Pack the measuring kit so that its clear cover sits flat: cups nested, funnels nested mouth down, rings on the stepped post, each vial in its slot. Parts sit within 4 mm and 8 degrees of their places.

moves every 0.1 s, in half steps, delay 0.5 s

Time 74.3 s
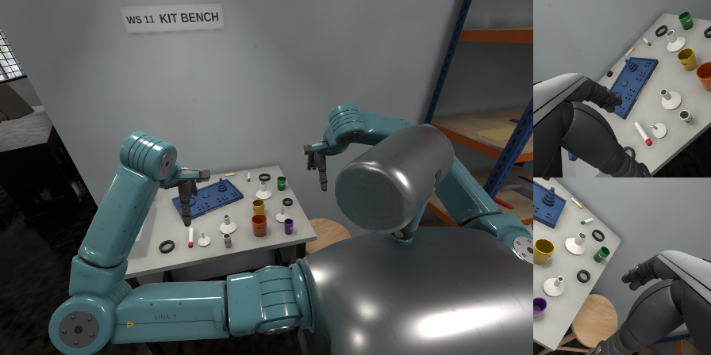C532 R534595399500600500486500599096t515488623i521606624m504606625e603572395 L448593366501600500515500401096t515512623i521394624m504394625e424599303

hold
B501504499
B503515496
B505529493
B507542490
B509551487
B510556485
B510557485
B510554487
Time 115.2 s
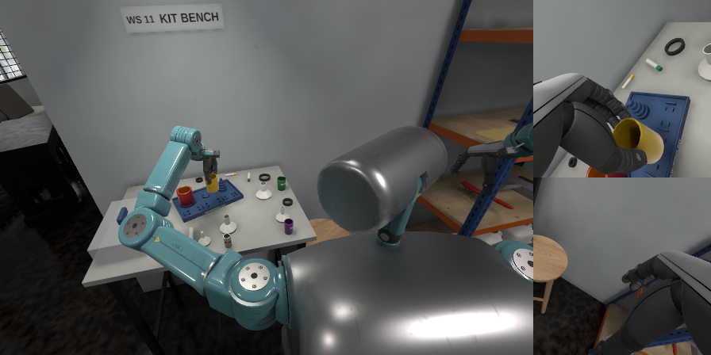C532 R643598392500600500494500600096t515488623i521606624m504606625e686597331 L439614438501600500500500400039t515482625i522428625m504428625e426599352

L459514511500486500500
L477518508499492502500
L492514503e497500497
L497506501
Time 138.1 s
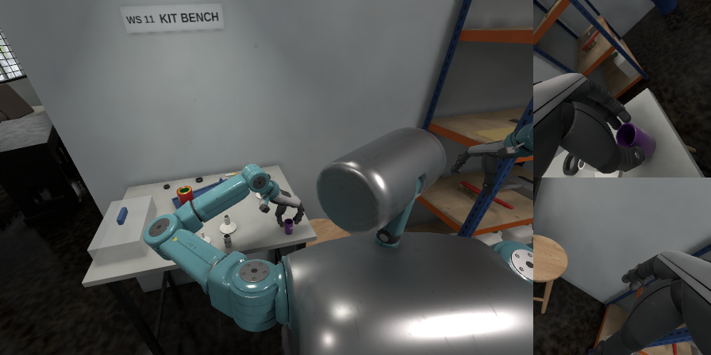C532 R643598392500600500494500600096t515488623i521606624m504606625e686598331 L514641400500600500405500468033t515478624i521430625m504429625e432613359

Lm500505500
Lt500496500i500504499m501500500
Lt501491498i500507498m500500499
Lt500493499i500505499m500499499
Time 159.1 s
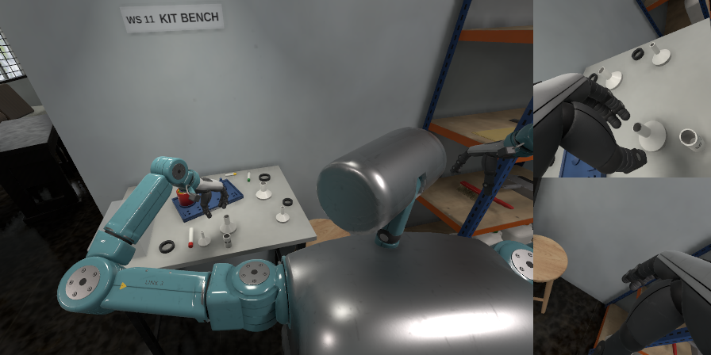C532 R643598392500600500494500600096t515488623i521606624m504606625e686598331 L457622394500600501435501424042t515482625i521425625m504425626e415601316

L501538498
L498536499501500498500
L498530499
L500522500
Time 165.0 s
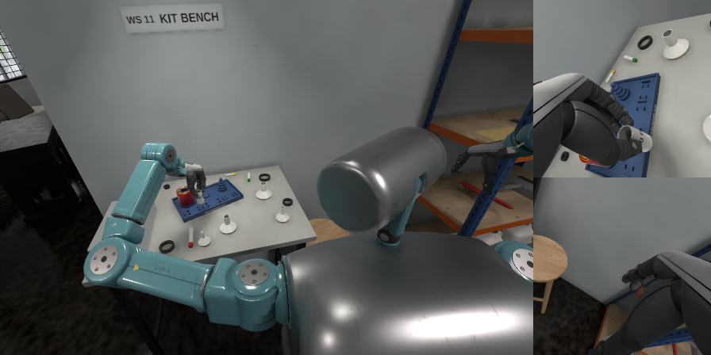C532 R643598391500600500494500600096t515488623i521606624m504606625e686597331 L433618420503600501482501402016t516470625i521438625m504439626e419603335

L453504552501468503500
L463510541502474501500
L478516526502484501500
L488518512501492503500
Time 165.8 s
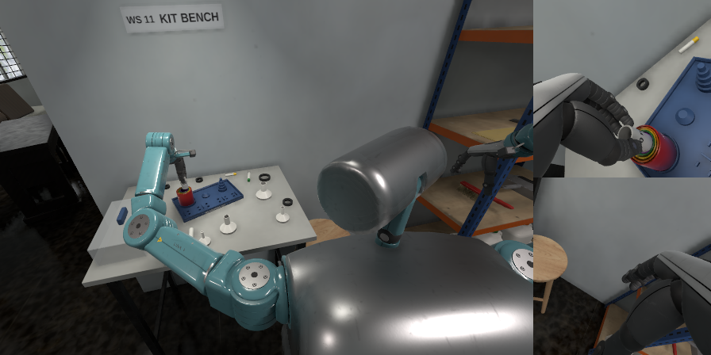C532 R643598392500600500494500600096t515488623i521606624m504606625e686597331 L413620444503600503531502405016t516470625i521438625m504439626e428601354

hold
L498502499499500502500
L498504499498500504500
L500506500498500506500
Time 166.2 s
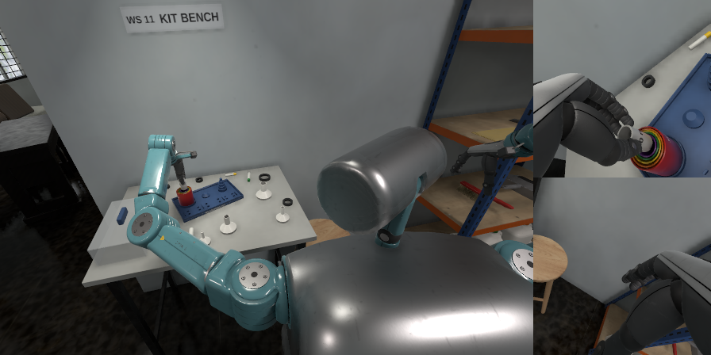C532 R643598392500600500494500600096t515488623i521606624m504606625e686597331 L412621445502600503532502405016t515470624i522438625m504439626e428602354

L500506500498500506500
hold
hold
hold
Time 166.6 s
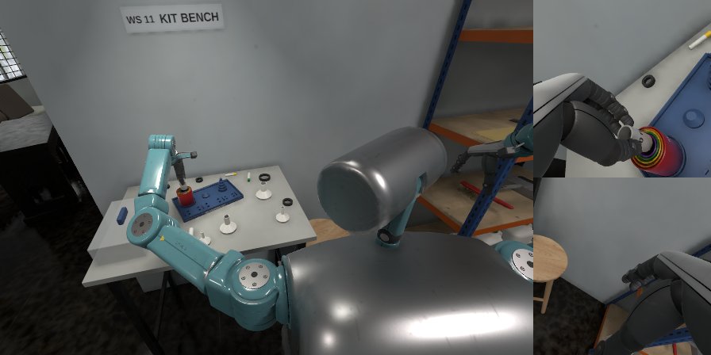C532 R643598392500600500494500600096t515488623i521606624m504606625e686597331 L412622445501600503532502405016t515470625i522438625m504439626e428602354

L502500501
L503500499
L503502499
L500504500
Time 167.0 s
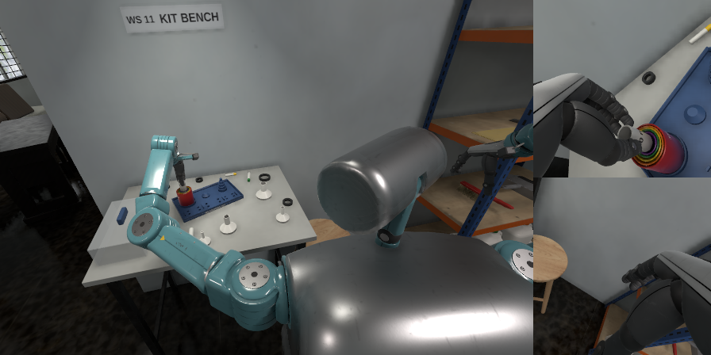C532 R643598392500600500494500600096t515488623i521606624m504606625e686597331 L412623445498600501532502405016t515470625i522438625m504439626e428602354

L498506499
L498506499
hold
hold
hold
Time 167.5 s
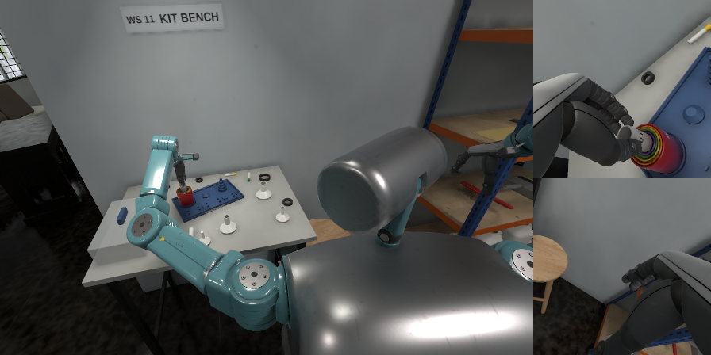C532 R643598392500600500494500600096t515488623i521606624m504606625e686597331 L412623445498600502532502405016t515470625i522438625m504439626e428603354

L500504500
L500510500
L500514500
L500516500
L500516500
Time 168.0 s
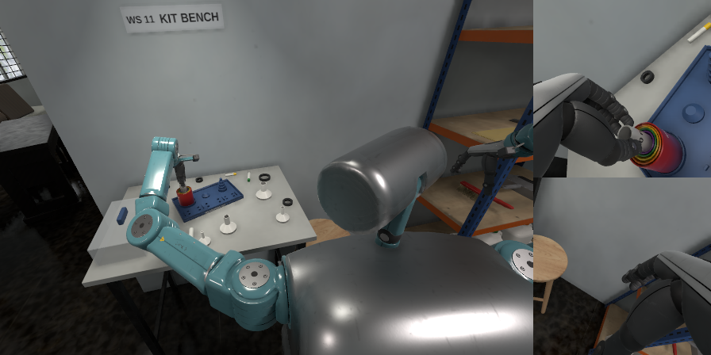C532 R643598392500600500494500600096t515488623i521606624m504606625e686597331 L412624444498600502532502405016t515470625i522438625m504439626e427603354

L500516500
L500516500
L500512500
L500506500
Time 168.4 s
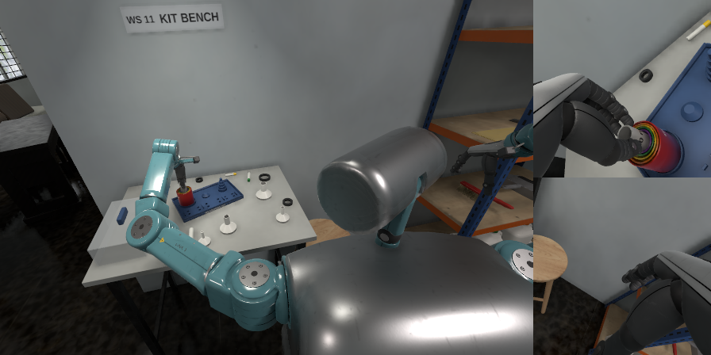C532 R643598392500600500494500600096t515488623i521606624m504606625e686597331 L412627445498600502532502405016t515470625i522438625m504439626e427604353

Le498494499
hold
hold
Lt500493498m500504498
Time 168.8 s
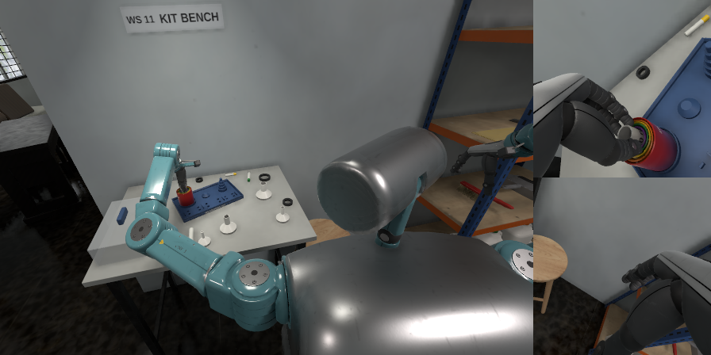C532 R643598392500600500494500600096t515488623i521606624m504606625e686597331 L412630445498600502532502405016t516470625i522438625m504439626e427606353

Lt500498500i500501500m500501500
Lt500501500i500499500m500499500
Lt500501500i500498500m500499500
Lt500502500i500498500m500498500
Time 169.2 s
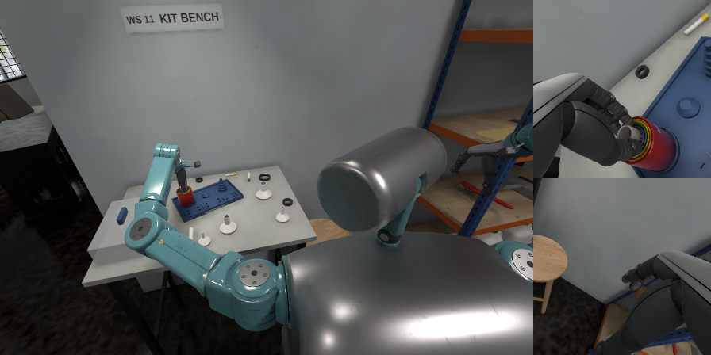C532 R643598392500600500494500600096t515488623i521606624m504606625e686597331 L412630445498600501532502405016t516470625i522438625m504439626e426605352

Lt500502500i500497500m500497500
Lt500505500i500494500m500493500
Lt500506499i500493500m501492499
Li499496500
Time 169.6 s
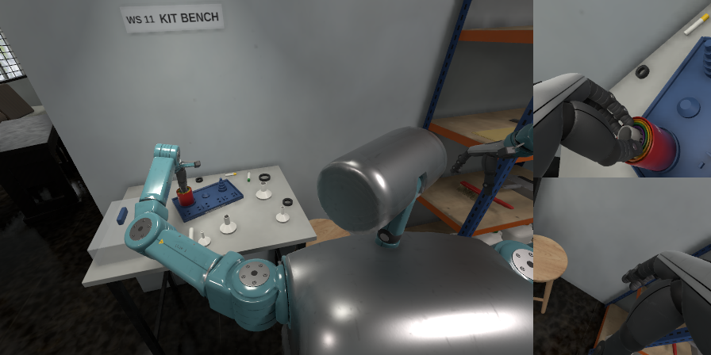C532 R643598392500600500494500600096t515488623i521606624m504606625e686597331 L412630445498600501532502405019t516471625i522437625m503437626e426605352

hold
hold
hold
hold
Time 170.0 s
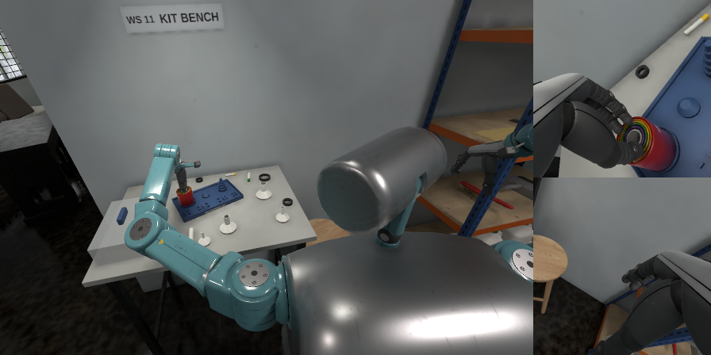C532 R643598392500600500494500600096t515488623i521606624m504606625e686597331 L412630445498600501532502405030t515476625i522431625m503431626e426605352

L500488500498500499500i500499500m500501500
L501476498499502497500
L507468483500508496500
L515468465500514496500t500499500
L529478441499522497500
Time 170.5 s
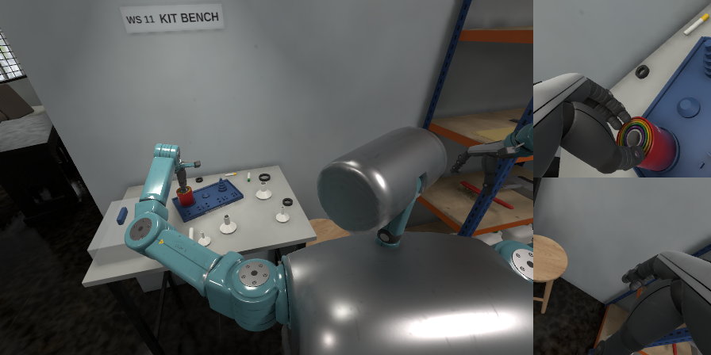C532 R643598392500600500494500600096t515488623i521606624m504606625e686597331 L412630445498600501532502405034t515478624i521429625m504428625e426605352

L540492424500530500500
L545500413500536500500
L548500411498540499500
L550498410498540499500
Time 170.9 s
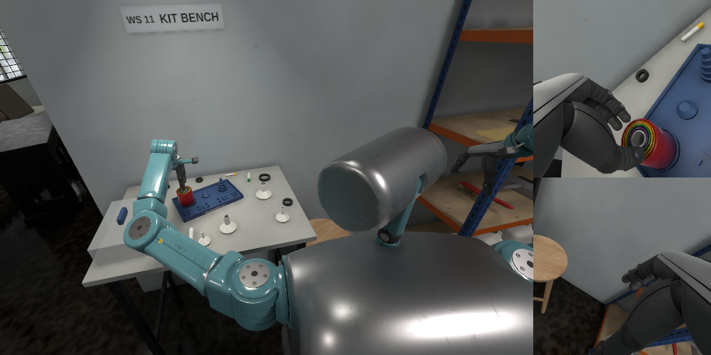C532 R643598392500600500494500600096t515488623i521606624m504606625e686597331 L414624441500600501527501404034t515478624i521428625m504429625e425603350

L552498411498540499500
L553498409499538497500
L551498409497538497500
L546500415499536497500
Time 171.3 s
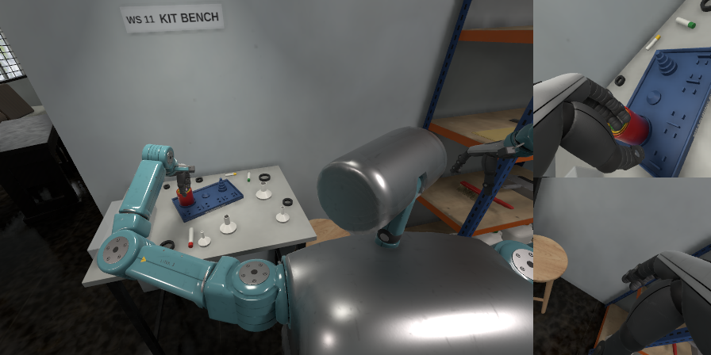C532 R643598392500600500494500600096t515488623i521606624m504606625e686597331 L423623424500600501503501400034t515477624i521428625m504429625e418604333

L540508424498532499500e501490435
L530520443498524499500
L522532464499518497500
L510534480
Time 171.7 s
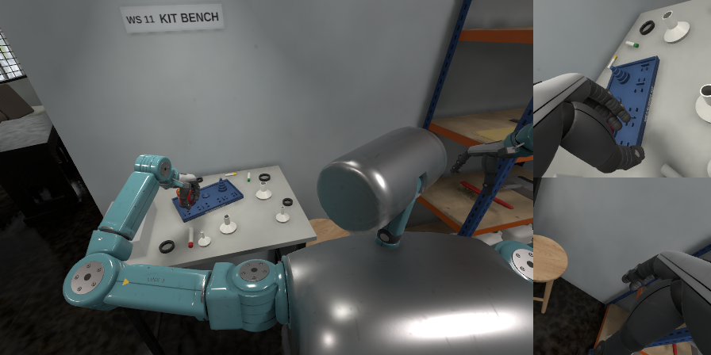C532 R643598392500600500494500600096t515488623i521606624m504606625e686597331 L434622404500600501475501403034t515477624i521428625m504429625e415601315

L503528493
L500518500
hold
L500500500
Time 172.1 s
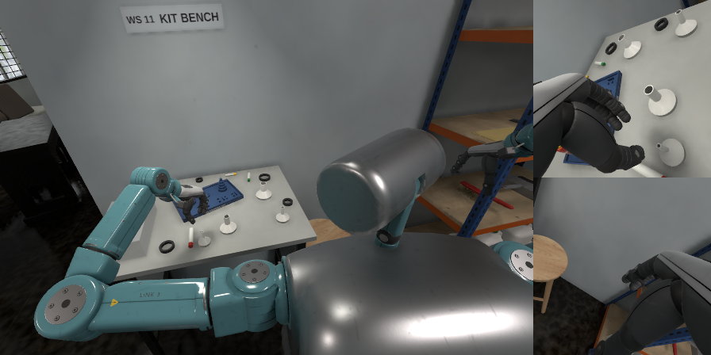C532 R643598392500600500494500600096t515488623i521606624m504606625e686598332 L441626392500600501457501410034t515477624i521428625m504429625e416599304

hold
hold
Lt500504501i500495501m500498500
Lt499514502i501486502m500489501
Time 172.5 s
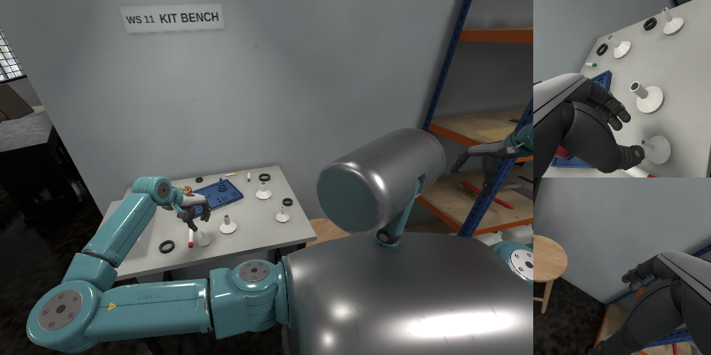C532 R643598392500600500494500600096t515488623i521606624m504606625e686598332 L441630391501600500456501410034t515477624i521428625m504429625e416599302

Lt500526501i502475501m501477502
Lt500528498i502475499m502470500
Lt500521497i502484498m502476499
Li501491497
Lt500505499
hold
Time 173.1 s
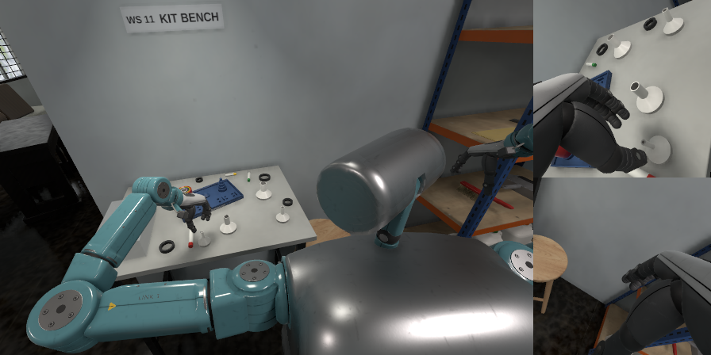C532 R643598392500600500494500600096t515488623i521606624m504606625e686598332 L441630391501600500456501410060t515491626i522413627m504418627e416599302

L500502500t500498501i500501500m500502500
L500508500t500492502i500506500m500508500
L500514500t500488501i501508499m500511499
L500518500t500488501m500511500
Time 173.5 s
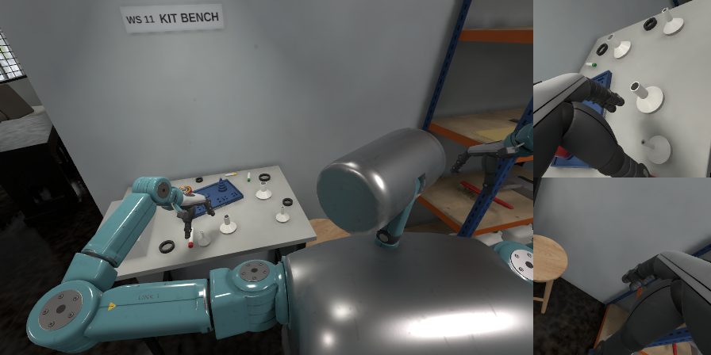C532 R643598392500600500494500600096t515488623i521606624m504606625e686598332 L441630391501600500456501410096t515512623i523398626m506394626e416599302

L500518500t500490500i500507499m500512500
L498518499t500490500i500511500m500512500
L498518499t500490500i500513500m500512500
L498518499t500490500i500512500m500512500
L498518499t500491500i500512500m500512500
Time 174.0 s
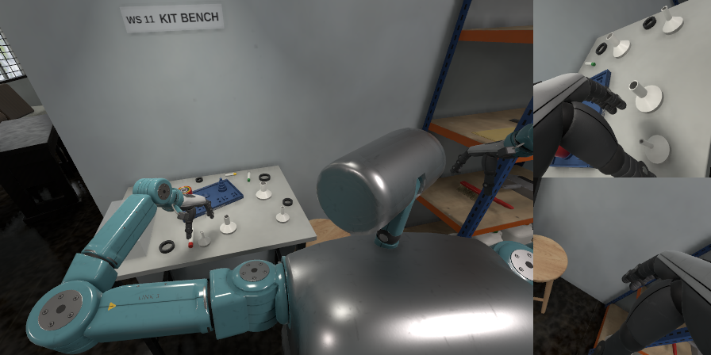C532 R643598392500600500494500600096t515488623i521606624m504606625e686598332 L441632391501600500456501410082t515502625i524407626m506403625e417598301

L500520500t500491500i500510500m500512500
L501520498t500491500i500505500m500505500
L500516500t500498500i500501500m500501500
L500514500t500497499i500504500m500503499
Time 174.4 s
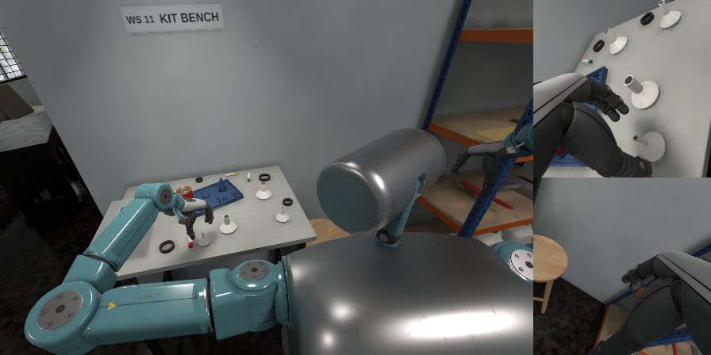C532 R643598392500600500494500600096t515488623i521606624m504606625e686598332 L441636391501600500456501410056t515490625i524420625m506418625e417598300

Li500502500m500502500
L500504500t500497500i500501500m500501500
Lt500494499i500502499m500502499
Lt500500501i500499500m501500500
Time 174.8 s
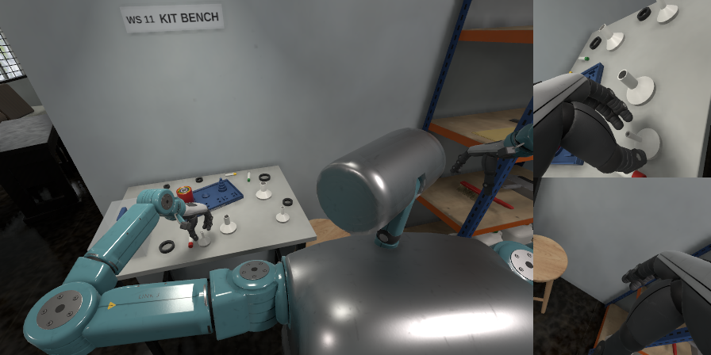C532 R643598392500600500494500600096t515488623i521606624m504606625e686598332 L441640391501600500456501410034t515479625i524430625m506430626e417598300

Lt500497500i500503500m500502500
Lt500497500i500503500m500504500
Lt500494500i500504500m500505500
Li500504500m500504500
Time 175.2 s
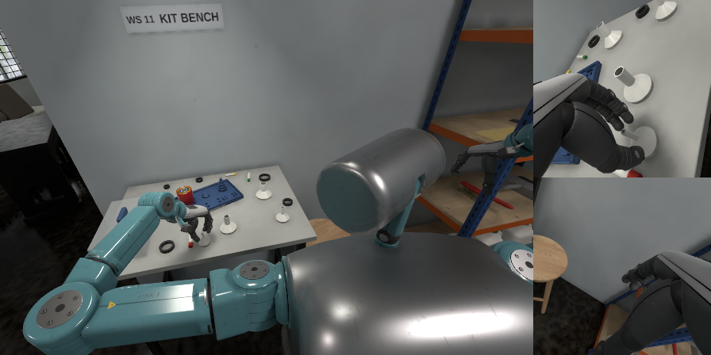C532 R643598392500600500494500600096t515488623i521606624m504606625e686598332 L441642391501600500456501410030t515477624i524432625m506431625e417598300

Lt500496500i500504500m500504500
Lt500496500i500504500m500504500
Lt500495500i500504500m500504500
Lt500495500i500504500m500504500
